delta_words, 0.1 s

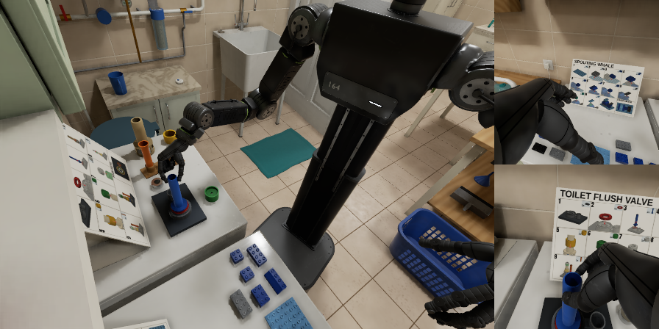R -174 545 454, 14 82 -56, -97 0 -25, 13, tips 13 22 104, 12 56 105, 6 38 53, -9 35 47, -18 35 43. L 291 324 122, -59 77 25, 38 -1 92, 81, tips 13 10 103, 18 -89 104, 3 -90 105, -11 -90 102, -24 -88 86. Base. Camera 1581, 6 71 70, 100 -9 0

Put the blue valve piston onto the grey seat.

R down 7 tipaway 0 close 13t501511497i502488497m500500500r500500500l500500500 L right 0
